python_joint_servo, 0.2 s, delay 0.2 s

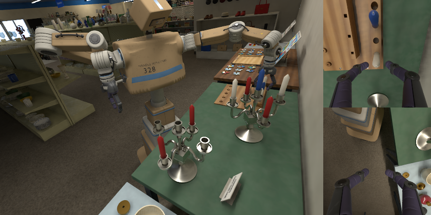R joints 147 52 -124 134 -77 31 153, 284 -327 261, 0 0 -100, 97 22 0, 38, tips 0 -28 146, 0 27 147. L joints 109 50 -136 50 -72 29 -61, 414 580 130, -1 0 -100, 87 49 -1, 39, tips 0 28 146, 0 -28 147. Torso joints 483. Base. Camera 978 -377 637, -79 32 -53, 44 89 -12
right.servo_j([2.558, 0.904, -2.161, 2.339, -1.338, 0.541, 2.674])
right.gripper.move(0.038)
right.move_thumb(0.000, -0.028, 0.146)
right.move_index(0.000, 0.027, 0.147)
left.servo_j([1.905, 0.874, -2.371, 0.876, -1.257, 0.501, -1.058])
left.gripper.move(0.039)
left.move_thumb(0.000, 0.028, 0.146)
left.move_index(0.000, -0.028, 0.147)
torso.move(0.483)
base.move(0.000, 0.000, 0.000)

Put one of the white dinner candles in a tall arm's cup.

right.servo_j([2.568, 0.903, -2.157, 2.335, -1.344, 0.555, 2.669])
right.move_thumb(0.000, -0.028, 0.147)
right.move_index(0.000, 0.027, 0.146)
left.servo_j([1.823, 0.890, -2.318, 0.877, -1.201, 0.462, -1.038])
left.gripper.move(0.037)
left.move_thumb(0.000, 0.027, 0.146)
left.move_index(0.000, -0.027, 0.147)
torso.move(0.479)
